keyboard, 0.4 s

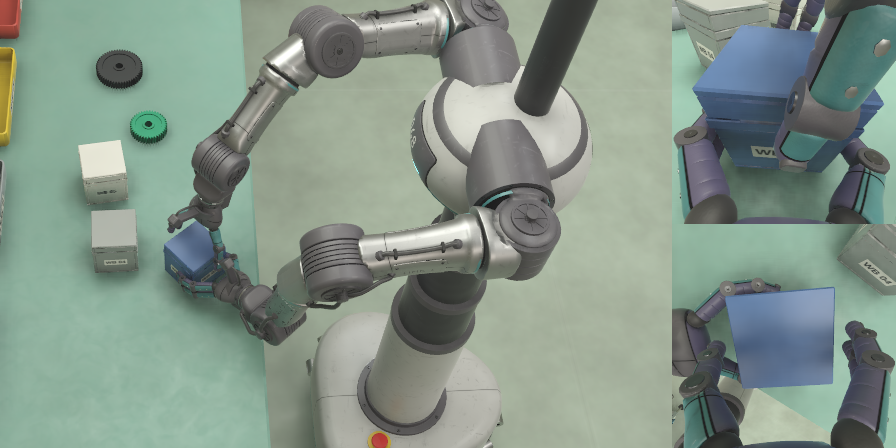R -53 1342 854, -18 97 -19, -72 0 69, 83, tips 0 -48 96, 8 47 97, -8 47 97. L -46 1383 843, -69 31 65, 69 0 73, 60, tips 0 35 96, 8 -36 97, -8 -36 97. Camera 1415, 10 82 56, 99 -12 0

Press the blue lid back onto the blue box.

R> d6 r28 w8 x1 thumb 0 1 0 L> x15
